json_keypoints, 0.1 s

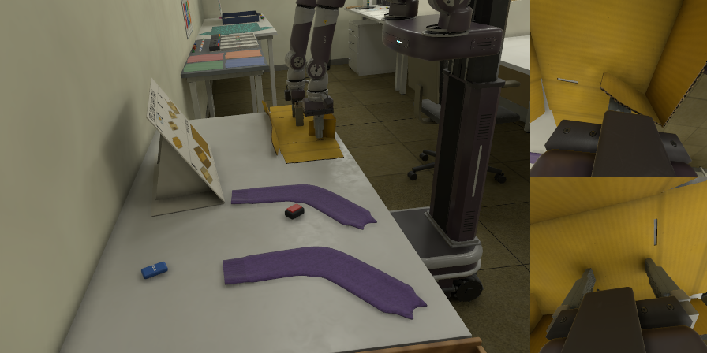R 472 -97 15, 0 0 -100, 0 -100 0, 92. L 430 114 27, 0 0 -100, -100 -1 0, 0. Base. Camera 673 1447 556, -3 -89 -45, -99 8 -8
{"right": {"points": [471.0, -96.7, 134.8, 471.8, -40.6, 14.8, 471.3, -152.8, 14.8]}, "left": {"points": [430.4, 113.8, 147.5, 419.9, 114.2, 27.5, 439.9, 114.3, 27.5]}, "base": [0.0, 0.0, 0.000]}

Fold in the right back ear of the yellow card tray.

{"right": {"points": [469.7, -96.5, 122.4, 470.4, -40.4, 2.4, 470.6, -152.7, 2.4]}, "left": {"points": [429.9, 96.2, 147.0, 419.3, 96.3, 27.0, 439.3, 96.4, 26.9]}, "base": [-0.2, 0.0, 0.000]}
